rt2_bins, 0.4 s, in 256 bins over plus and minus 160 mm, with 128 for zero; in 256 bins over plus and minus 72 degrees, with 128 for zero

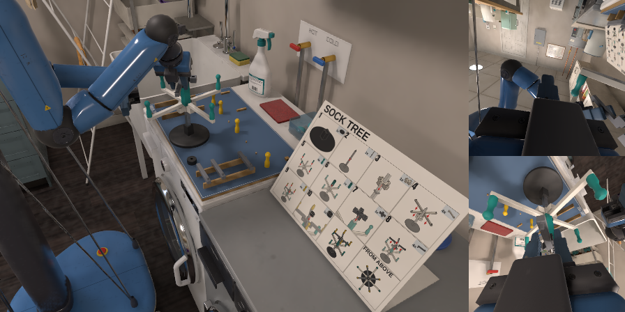R 449 -65 1097, 26 45 -85, -87 50 0, 26. L 291 -7 1018, -17 -98 0, 98 -17 0, 0. Base. Camera 174 -983 1570, 35 71 -62, 90 -44 0

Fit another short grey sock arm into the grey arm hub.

0 144 107 152 118 122 130 174 128 128 128 128 128 128 255 128 128 128
